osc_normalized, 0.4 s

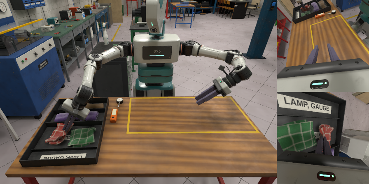R 633 -520 892, 6 -54 -84, -11 -84 54, 3. L 510 208 979, -4 -75 -67, -99 13 -9, 40. Base. Camera 1299 -106 1535, -85 -2 -53, -1 100 -2

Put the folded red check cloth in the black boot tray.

[0.021, 0.098, -0.114, -0.195, 0.045, 0.053, 1.00, 0.000, 0.000, 0.000, 0.000, 0.000, 0.000, 0.37, 0.000, 0.000, 0.000]
